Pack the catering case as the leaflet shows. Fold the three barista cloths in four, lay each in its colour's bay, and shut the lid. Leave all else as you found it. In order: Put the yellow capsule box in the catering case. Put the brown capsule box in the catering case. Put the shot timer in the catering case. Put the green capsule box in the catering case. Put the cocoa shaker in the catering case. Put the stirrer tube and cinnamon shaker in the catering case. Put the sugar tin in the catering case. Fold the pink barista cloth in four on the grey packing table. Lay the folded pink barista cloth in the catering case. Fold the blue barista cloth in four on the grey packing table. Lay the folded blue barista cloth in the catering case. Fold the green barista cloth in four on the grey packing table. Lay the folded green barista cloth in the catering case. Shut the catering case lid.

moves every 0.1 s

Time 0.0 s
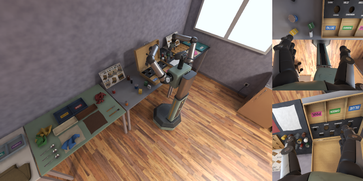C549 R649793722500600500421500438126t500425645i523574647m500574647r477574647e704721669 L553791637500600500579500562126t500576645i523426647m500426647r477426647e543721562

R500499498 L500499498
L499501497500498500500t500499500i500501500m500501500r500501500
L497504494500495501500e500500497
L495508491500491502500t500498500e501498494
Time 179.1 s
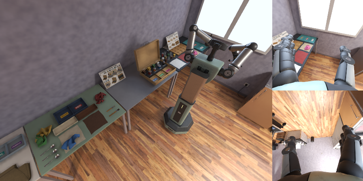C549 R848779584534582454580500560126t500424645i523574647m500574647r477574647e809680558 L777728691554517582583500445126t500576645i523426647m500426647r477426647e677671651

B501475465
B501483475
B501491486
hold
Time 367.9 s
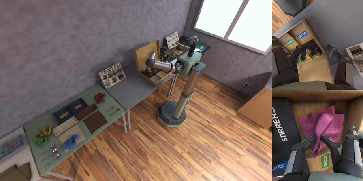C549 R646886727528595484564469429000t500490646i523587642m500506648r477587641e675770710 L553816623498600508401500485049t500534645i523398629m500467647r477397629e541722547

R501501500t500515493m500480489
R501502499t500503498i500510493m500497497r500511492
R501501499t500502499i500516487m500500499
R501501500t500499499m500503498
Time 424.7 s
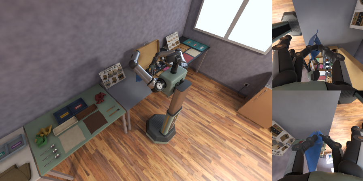C549 R549828623463587467567500426001t500491645i523595635m500509647r477594636e649747642 L497791594504600503446499584000t500509643i523423645m500495644r477423645e493704517

Rt500496500i500507494m500502499r500508493
Rt500498500i500503497m500501500
Rt500498500m500502500r500504497
Rt500497500m500504500
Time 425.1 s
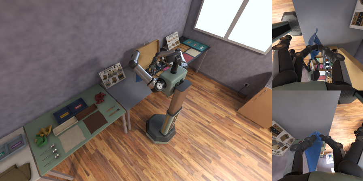C549 R549828623463587467567500426006t500487645i523602629m500511646r477602629e649747642 L497791594504600503446499584000t500509643i523423645m500495644r477423645e493704517

Rt500497500
hold
Rt500498500
Rt500495500m500504500
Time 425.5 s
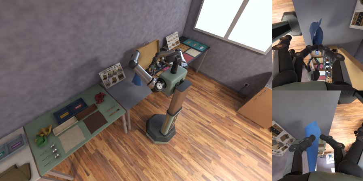C549 R549828623463587467567500426012t500485645i523602629m500514646r477603629e649747642 L497791594504600503446499584000t500509643i523423645m500495644r477423645e493704517

hold
hold
Rt500499500
Rt500496500m500504500
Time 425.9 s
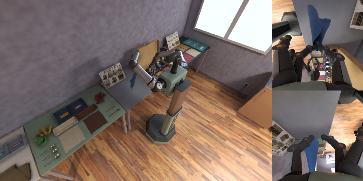C549 R549828623463587467567500426020t500481645i523602629m500518646r477603629e649747642 L497791594504600503446499584000t500509643i523423645m500495644r477423645e493704517

Rt500495500m500505500
hold
hold
Rt500499500
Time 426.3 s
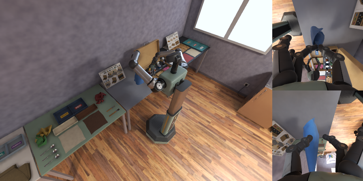C549 R549828623463587467567500426028t500476645i523602629m500522646r477603629e649747642 L497791594504600503446499584000t500509643i523423645m500495644r477423645e493704517

Rt500498500m500501500
Rt500496500m500504500
hold
hold
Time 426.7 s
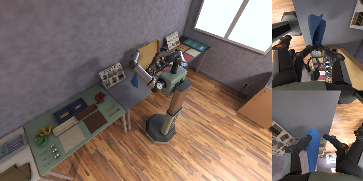C549 R549828623463587467567500426034t500474645i523602629m500525646r477603629e649747642 L497791594504600503446499584000t500509643i523423645m500495644r477423645e493704517

Rt500499500
Rt500496500m500504500
hold
hold
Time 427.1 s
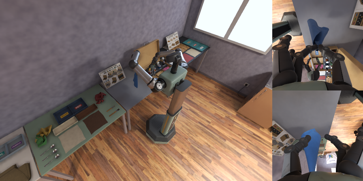C549 R549828623463587467567500426040t500471645i523602629m500528646r477603629e649747642 L497791594504600503446499584000t500509643i523423645m500495644r477423645e493704517

Rt500499500m500501500
Rt500498500m500501500
Rm500501500
hold
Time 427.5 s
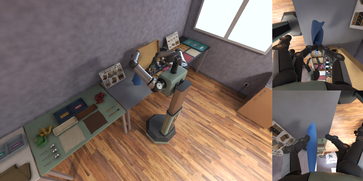C549 R549828623463587467567500426044t500469645i523602629m500530646r477603629e649747642 L497791594504600503446499584000t500509643i523423645m500495644r477423645e493704517

hold
hold
hold
hold
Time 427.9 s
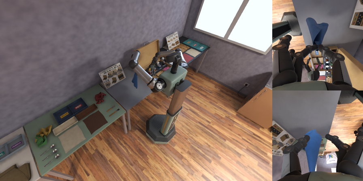C549 R549828623463587467567500426045t500468645i523602629m500530646r477603629e649747642 L497791594504600503446499584000t500509643i523423645m500495644r477423645e493704517

R500499498
R499499498
hold
hold
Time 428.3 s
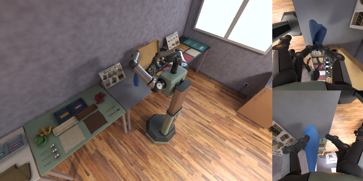C549 R549828623463587467567500426045t500468645i523602629m500530646r477603629e649747642 L497791594504600503446499584000t500509643i523423645m500495644r477423645e493704517

hold
hold
hold
R504498498499502501500 L500496499500497500500
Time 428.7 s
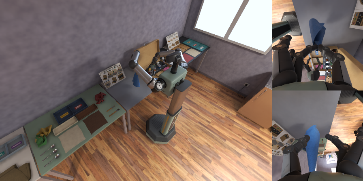C549 R549828623463587467567500426045t500468645i523602629m500530646r477603629e649747642 L497791594504600503446499584000t500509643i523423645m500495644r477423645e493704517

R507497497499503501500 L499493500500493500500
R511496497499505501500 L498490502500489500500e507496505
R513495496499507502500 L497488503500487500500e510492506
R511496494499507503500 L497488504500486500500e508494506
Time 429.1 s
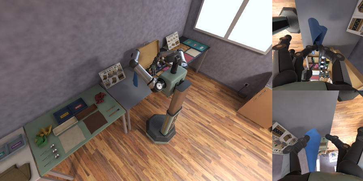C549 R553827622459586469561500421045t500468645i523602629m500530646r477603629e656748641 L496787596504600504434500575000t500509643i523423645m500495644r477423645e496702518

R506497493499506503500t500499500m500501500 L498491503500485500500e505499506
R501499492499507503500 L498494501501485500500
R498501491499507503500m500502500 L498496501501485500500
R497502490499506503500t500499500m500501500 L498497500501485500500e502500502
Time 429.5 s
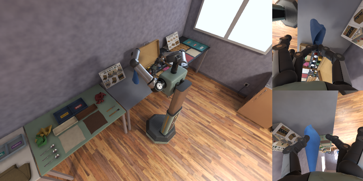C549 R554826619452583472552501415046t500467645i523602629m500531646r477603629e662750640 L495784597503600505419499558000t500509643i523423645m500495644r477423645e496702518

R496502491499506503500t500499500m500501500 L500497500501486500500e504496501
R497502491499507504500 L501497499501486500500e503498501
R497501490500507504500t500498500m500501500e504503499 L501497500501486500500e500501502
R497503490500507503500t500499500 L500498500501485500500
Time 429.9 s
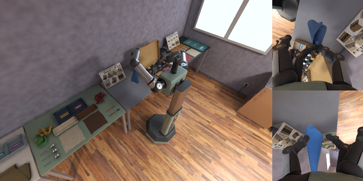C549 R552828616445580476543503410048t500467645i523602629m500532646r477603629e665752639 L495783598501600507408499539000t500509643i523423645m500495644r477423645e497701518

R496503491499506503500t500498500m500502500 L499498500501485500500
R497503491499506504500t500499500m500501500 L499498500501485500500
R497502491500507504500m500501500 L500497500501485500500e502499502
R498502490500507504500t500499500m500501500 L500498499501485500500e503499502
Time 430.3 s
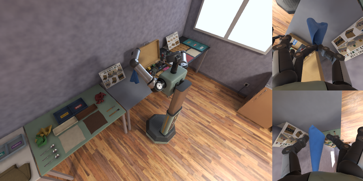C549 R551829613439577481534504406050t500466645i523602629m500533646r477603629e667755639 L494782599500600508402498517000t500509643i523423645m500495644r477423645e496701518

R498502490499507504500 L501498499501486501500e502501503
R497503490499506503500t500499500 L501498500501486500500e503499503
R497502491499506503500t500498500m500501500 L500498501501485500500e506496503
R496502491500506503500 L499498500501486500500e504498504
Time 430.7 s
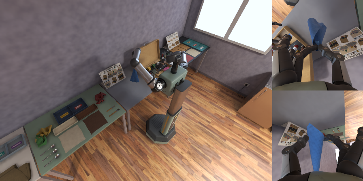C549 R549830609434573486524504403051t500465645i523602629m500533646r477603629e668757638 L495782600497600509400498495000t500508643i523423645m500495644r477423645e498700518

R496501492500507504500m500502500 L500498500501486500500e501502504
R496502491499507504500 L500498500501485500500e501503504
R497502492499507503500t500499500 L500498500501485500500
R497502491500507503500 L500497500501485500500
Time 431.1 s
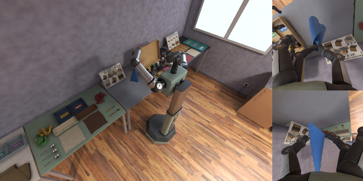C549 R548831606429570493514504401054t500464645i523602629m500535646r477603629e668761638 L494781601495599510404498473000t500508643i523423645m500495644r477423645e498700519

R496502491500506504500t500498500m500501500 L500498500501485500500e504499505
R496503491499506504500 L500498500501485500500e505498505
R496502491499507504500m500501500 L501498500501486501500e506498505
R497502491500507504500 L501498500501486501500e505499505
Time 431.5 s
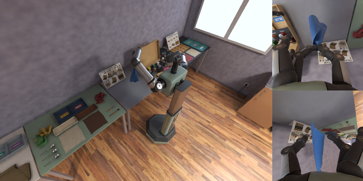C549 R546833603425566499503503400056t500462645i523602629m500536646r477603629e667765637 L494781602492599509412498452000t500508643i523423645m500495644r477423645e500699520

R497502492500506503500t500499500m500502500 L500497500501486500500e504501506
R497503490499506503500 L500497500501485500500e505499505
R497503489499507504500t500499500 L500498500501485500500e507496505
R496502490500507504500t500499500 L500498500501485500500e506498505
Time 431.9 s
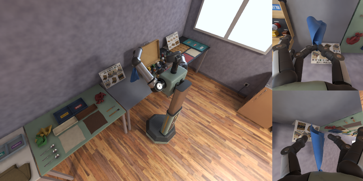C549 R544834600422562506493502400058t500462645i523602629m500537646r477603629e665770637 L494780603490599508425498434000t500508643i523423645m500495644r477423645e502698521

R497503490500507503500 L500498500501486500500e504502506
R497503491500506503500t500499500 L500498500501488500500
R497502493500505503500 L499499501501489500500
R498501494500503502500 L500499500501492500500
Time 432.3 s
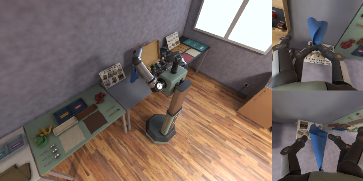C549 R543835597420559513484501401059t500461645i523602629m500537646r477603629e663776635 L494779604489599508440499420000t500508643i523423645m500496644r477423645e503698523

R499500495500502502500 L500498499501495500500e505498503
R500500497500501501500 Le505497503
L501499498500499500500
R500499499
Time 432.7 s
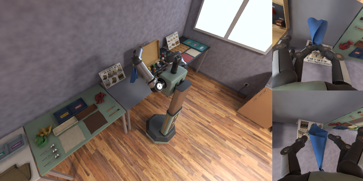C549 R543836596420558514482500402059t500461645i523602629m500537646r477603629e662778635 L494779604488599508443500418000t500508643i523423645m500496644r477423645e504697523

hold
hold
hold
hold
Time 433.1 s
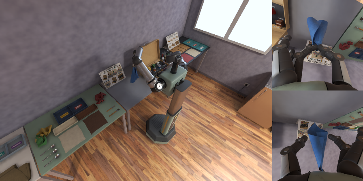C549 R543836596420558514482500402059t500461645i523602629m500537646r477603629e662778635 L494779604488599508444500417000t500508643i523423645m500496644r477423645e504698523

hold
hold
L500499498
hold
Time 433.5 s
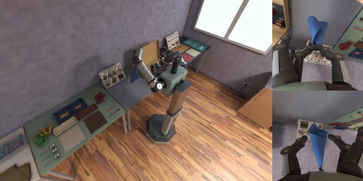C549 R543836596420558514483500402059t500461645i523602629m500537646r477603629e662778635 L494779604488599508444500417000t500508643i523423645m500496644r477423645e504698523

hold
hold
hold
hold
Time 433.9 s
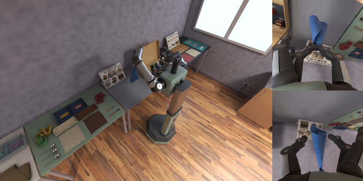C549 R543836596420558514483500402059t500461645i523602629m500537646r477603629e662778635 L494779604488599508444500417000t500508643i523423645m500496644r477423645e504698523

hold
hold
hold
hold
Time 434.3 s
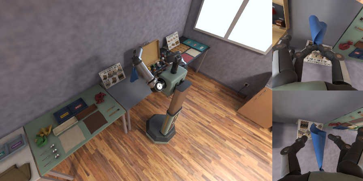C549 R543836596420558514483500402059t500461645i523602629m500537646r477603629e662778635 L494779604488599508444500417000t500508643i523423645m500496644r477423645e504698523

hold
hold
hold
hold
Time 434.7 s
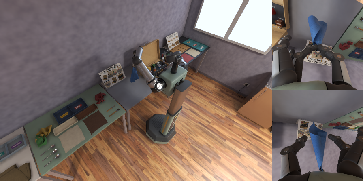C549 R543836596420558514483500402059t500461645i523602629m500537646r477603629e662778635 L494779604488599508444500417000t500508643i523423645m500496644r477423645e504698523

hold
hold
hold
hold
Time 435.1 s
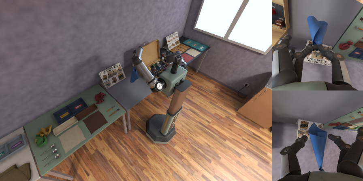C549 R543836596420558514483500402059t500461645i523602629m500537646r477603629e662778635 L494779604488599508444500417000t500508643i523423645m500496644r477423645e504698523

hold
hold
hold
hold
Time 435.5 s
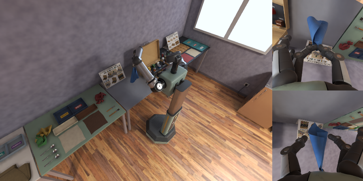C549 R543836596420558514483500402059t500461645i523602629m500537646r477603629e662778635 L494779604488599508444500417000t500508643i523423645m500496644r477423645e504698523

hold
hold
hold
hold
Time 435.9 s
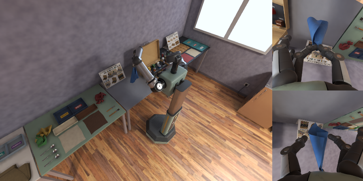C549 R543836596420558514483500402059t500461645i523602629m500537646r477603629e662778635 L494779604488599508444500417000t500508643i523423645m500496644r477423645e504698523

hold
hold
hold
hold
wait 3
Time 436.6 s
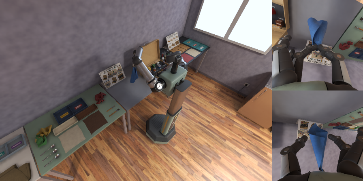C549 R543836596420558514483500402059t500461645i523602629m500537646r477603629e662778635 L494779604488599508444500417000t500508643i523423645m500496644r477423645e504698523

hold
hold
hold
hold
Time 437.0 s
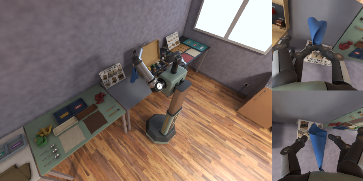C549 R543836596420558514483500402059t500461645i523602629m500537646r477603629e662778635 L494779604488599508444500417000t500508643i523423645m500496644r477423645e504698523

hold
hold
hold
hold
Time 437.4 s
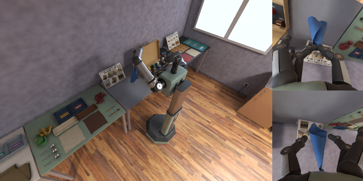C549 R543836596420558514483500402059t500461645i523602629m500537646r477603629e662778635 L494779604488599508444500417000t500508643i523423645m500496644r477423645e504698523

hold
hold
hold
hold
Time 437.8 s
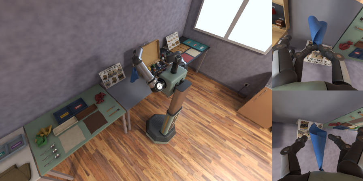C549 R543836596420558514483500402059t500461645i523602629m500537646r477603629e662778635 L494779604488599508444500417000t500508643i523423645m500496644r477423645e504698523

hold
hold
hold
hold
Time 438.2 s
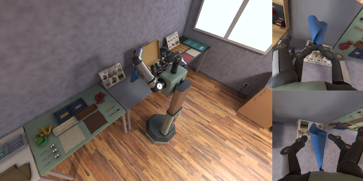C549 R543836596420558514483500402059t500461645i523602629m500537646r477603629e662778635 L494779604488599508444500417000t500508643i523423645m500496644r477423645e504698523

hold
hold
hold
hold
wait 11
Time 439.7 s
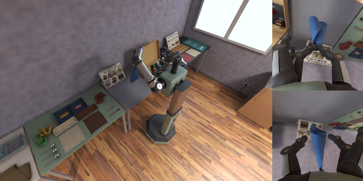C549 R543836596420558514483500402059t500461645i523602629m500537646r477603629e662778635 L494779604488599508444500417000t500508643i523423645m500496644r477423645e504698523

hold
hold
hold
hold
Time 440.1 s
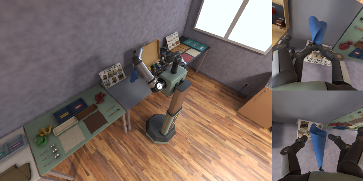C549 R543836596420558514483500402059t500461645i523602629m500537646r477603629e662778635 L494779604488599508444500417000t500508643i523423645m500496644r477423645e504698523

hold
hold
hold
hold
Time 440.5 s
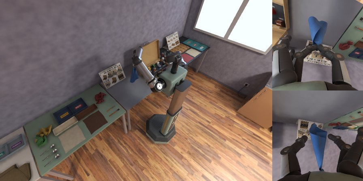C549 R543836596420558514483500402059t500461645i523602629m500537646r477603629e662778635 L494779604488599508444500417000t500508643i523423645m500496644r477423645e504698523

hold
hold
hold
hold
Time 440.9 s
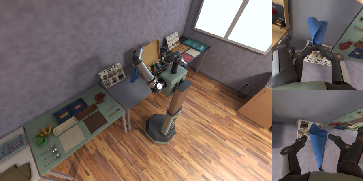C549 R543836596420558514483500402059t500461645i523602629m500537646r477603629e662778635 L494779604488599508444500417000t500508643i523423645m500496644r477423645e504698523

hold
hold
hold
hold
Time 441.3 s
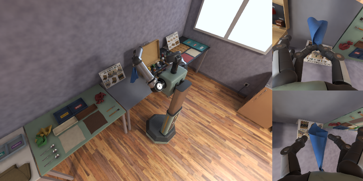C549 R543836596420558514483500402059t500461645i523602629m500537646r477603629e662778635 L494779604488599508444500417000t500508643i523423645m500496644r477423645e504698523

hold
hold
hold
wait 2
R498500499500499503500 L500498498
